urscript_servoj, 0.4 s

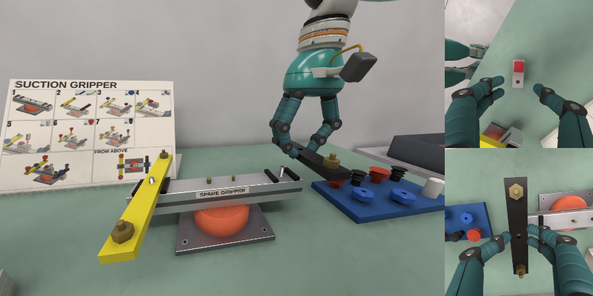R joints 81 83 -66 125 98 -86 -12, 364 -269 138, -1 0 -100, 30 95 0, 24, tips 0 -21 145, 12 20 146, -12 20 146. L joints 83 65 -69 121 -89 87 92, 381 179 102, 0 0 -100, 95 32 0, 48, tips 0 33 146, 12 -32 147, -12 -32 147. Torso joints 482. Base. Head -24 20. Camera 193 -38 228, 86 -38 -34, -41 -91 0
servoj([1.4098, 1.4516, -1.1452, 2.1833, 1.7074, -1.5091, -0.2090]) # right
rq_move(207) # right
set_thumb([0.000, -0.021, 0.145]) # right
set_index([0.012, 0.020, 0.146]) # right
set_middle([-0.012, 0.020, 0.146]) # right
servoj([1.4447, 1.1388, -1.2129, 2.1148, -1.5617, 1.5150, 1.6083]) # left
rq_move(158) # left
set_thumb([0.000, 0.033, 0.146]) # left
set_index([0.012, -0.032, 0.147]) # left
set_middle([-0.012, -0.032, 0.147]) # left
set_torso([0.482])
set_base([0.000, 0.000, 0.0000])
set_head([-0.4205, 0.3503])

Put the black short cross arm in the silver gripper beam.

servoj([1.4080, 1.3457, -1.1641, 2.1577, 1.6547, -1.5078, -0.1801]) # right
rq_move(237) # right
set_thumb([0.000, 0.004, 0.134]) # right
set_index([0.012, 0.000, 0.139]) # right
set_middle([-0.012, 0.000, 0.139]) # right
servoj([1.4449, 1.1392, -1.2126, 2.1158, -1.5614, 1.5148, 1.6087]) # left
rq_move(157) # left
set_base([0.000, 0.000, 0.0003])
